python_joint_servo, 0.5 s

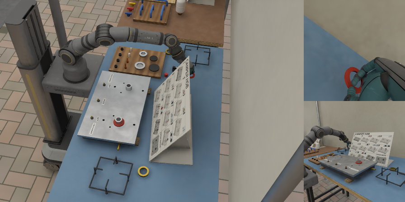R joints 13 44 33 65 -52 49 52, 666 24 51, 1 0 -100, 93 -36 1, 0, tips 15 29 90, 16 46 92, 5 36 55. Torso joints 459. Base. Camera 657 -1205 1229, -9 65 -76, 99 17 3
arm.servo_j([0.232, 0.772, 0.567, 1.143, -0.910, 0.851, 0.909])
arm.gripper.move(0.000)
arm.move_thumb(0.015, 0.029, 0.090)
arm.move_index(0.016, 0.046, 0.092)
arm.move_middle(0.005, 0.036, 0.055)
torso.move(0.459)
base.move(0.000, 0.000, 0.000)

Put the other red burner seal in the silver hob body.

arm.servo_j([0.455, 0.361, 0.690, 1.624, -0.703, 0.745, 0.816])
arm.move_thumb(0.015, 0.032, 0.089)
arm.move_index(0.016, 0.042, 0.089)
arm.move_middle(0.005, 0.037, 0.054)
